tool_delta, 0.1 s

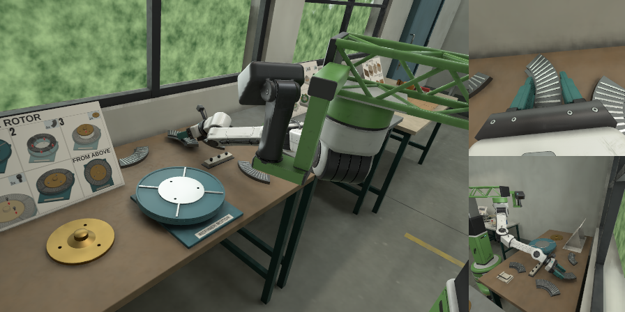R -142 655 1321, -69 53 49, 58 -1 82, 51. Base. Camera 700, 6 49 87, 99 -13 0

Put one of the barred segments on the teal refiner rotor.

R532494470500501500487 B500500500
